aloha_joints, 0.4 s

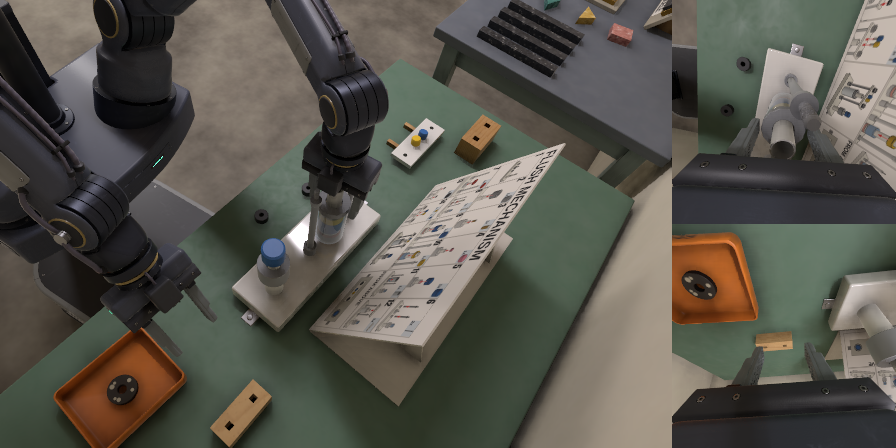R joints -54 30 -55 120 -17 10 29, 498 -199 114, 55 -9 -83, 16 99 0, 55. L joints -9 46 13 69 -30 75 -60, 565 95 136, 0 0 -100, 100 1 0, 66. Torso joints 405. Base. Camera 714 -297 758, -17 49 -86, 86 50 11
[-0.166, 0.803, 0.235, 1.203, -0.518, 1.311, -1.049, 0.60, -0.942, 0.528, -0.962, 2.092, -0.294, 0.167, 0.505, 0.50, 0.405, 0.000, 0.000, 0.000]

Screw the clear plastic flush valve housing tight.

[-0.238, 0.796, 0.104, 1.199, -0.423, 1.289, -0.456, 0.46, -0.942, 0.528, -0.962, 2.091, -0.294, 0.167, 0.505, 0.50, 0.405, 0.000, 0.000, 0.000]
